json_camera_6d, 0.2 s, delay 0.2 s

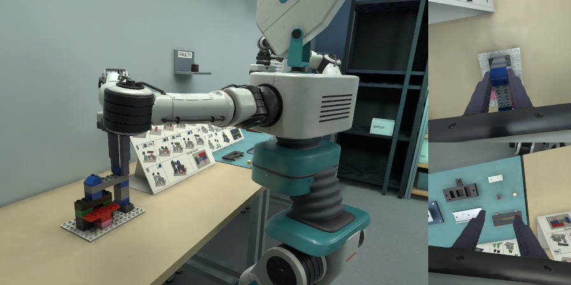R 215 -191 1331, -4 97 26, -76 14 -63, 57. L -278 80 846, -4 97 26, 85 17 -50, 31. Base. Camera 438, 4 -97 -25
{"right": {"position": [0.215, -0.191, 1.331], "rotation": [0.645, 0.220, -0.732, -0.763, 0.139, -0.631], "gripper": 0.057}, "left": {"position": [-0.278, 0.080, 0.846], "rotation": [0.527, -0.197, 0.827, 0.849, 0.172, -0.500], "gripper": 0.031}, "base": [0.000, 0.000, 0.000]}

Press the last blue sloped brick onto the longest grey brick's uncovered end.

{"right": {"position": [0.215, -0.191, 1.331], "rotation": [0.644, 0.218, -0.733, -0.764, 0.139, -0.630], "gripper": 0.057}, "left": {"position": [-0.278, 0.081, 0.847], "rotation": [0.528, -0.197, 0.826, 0.848, 0.172, -0.501], "gripper": 0.043}, "base": [0.000, 0.000, 0.000]}
